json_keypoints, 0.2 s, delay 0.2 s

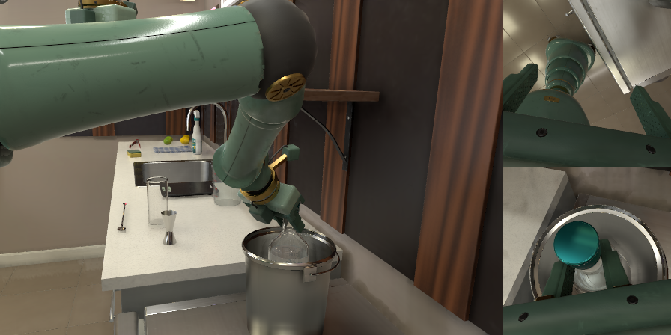R 627 -333 231, 68 -18 -71, -26 -97 0, 30. L 405 -81 490, 0 0 -100, 0 -100 0, 110. Camera -58 -593 502, 87 44 -21, 46 -89 2
{"right": {"points": [545.4, -311.1, 315.3, 633.9, -309.0, 230.6, 621.0, -356.9, 230.5]}, "left": {"points": [405.6, -80.7, 610.2, 405.5, -145.7, 490.2, 405.5, -15.7, 490.2]}}

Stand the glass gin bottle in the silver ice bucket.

{"right": {"points": [543.4, -311.0, 311.5, 628.1, -323.3, 226.8, 622.9, -342.7, 226.7]}, "left": {"points": [404.2, -80.0, 610.2, 404.3, -145.0, 490.3, 404.2, -15.0, 490.2]}}
